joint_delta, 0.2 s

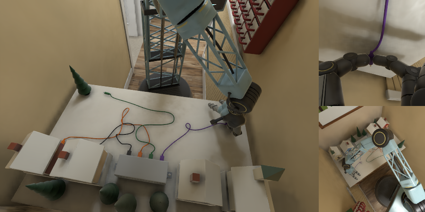R joints 32 72 47 101 -54 37 -145, 693 97 28, -7 27 -96, -100 -8 6, 4, tips 0 -16 158, 30 119 162, 0 12 160, -30 114 166. Torso joints 656. Base. Camera 923 -321 676, -52 15 -84, 24 97 2

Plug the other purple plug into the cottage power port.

R502494505504505505499496t500506497i500494505m500493496r500499501 B500500500
